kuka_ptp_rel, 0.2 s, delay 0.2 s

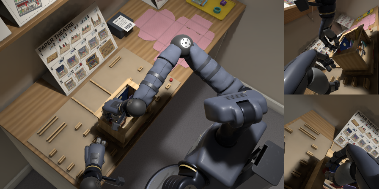R joints 111 2 -101 102 70 -80 103, 480 108 1019, 2 4 -100, 100 1 2, 8, tips 15 34 124, 24 56 126, 6 56 126, -10 40 66, -21 39 60. L joints 122 97 -125 130 119 -33 -38, 418 243 1013, 26 -36 -90, -53 72 -44, 31, tips 15 -23 124, 24 -70 125, 6 -69 125, -10 -40 66, -21 -39 60. Torso joints 663. Base. Camera 83 539 2194, 27 -45 -85, -80 -60 7

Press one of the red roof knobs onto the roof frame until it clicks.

R: PTP_REL {A1 -0.41, A2 -0.18, A3 -0.31, A4 0.09, A5 -0.48, A6 0.11, A7 0.41}
R: GRIP(1.3)
R: SET_thumb({thumb_x 0.1, thumb_y 2.5, thumb_z 0.8})
R: SET_index({index_x 0.0, index_y 1.4, index_z -0.3})
R: SET_middle({middle_x 0.0, middle_y 1.4, middle_z 0.7})
R: SET_ring({ring_x 0.1, ring_y 0.4, ring_z -1.0})
L: PTP_REL {A1 0.00, A2 -0.05, A3 -0.03, A4 -0.05, A5 0.05, A6 0.02, A7 -0.04}
L: GRIP(31.5)
